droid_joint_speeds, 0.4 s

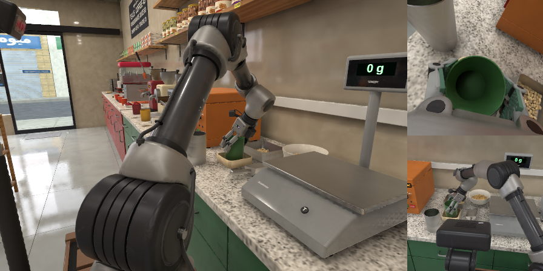R joints -42 43 74 39 53 96, 749 450 957, -14 55 -82, 97 25 0, 81. Camera 215 -398 1255, 41 88 -25, 90 -43 -1

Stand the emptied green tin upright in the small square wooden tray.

[0.00, 0.03, 0.01, 0.02, -0.03, -0.03, 0.36]
